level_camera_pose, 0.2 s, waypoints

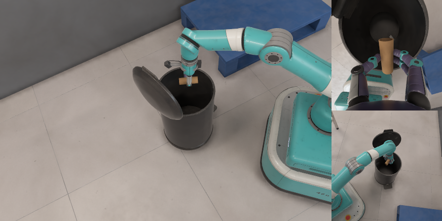R -9 945 692, -6 100 5, -2 -5 100, 21, tips 0 -18 122, 10 18 123, -10 18 123. Camera 1360, -9 86 51, 99 10 0
R498736423494600505498495600021t500500500i500500500m500500500

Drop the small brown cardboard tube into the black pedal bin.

R496754426493600505498494600007t500512495i500490497m500490497
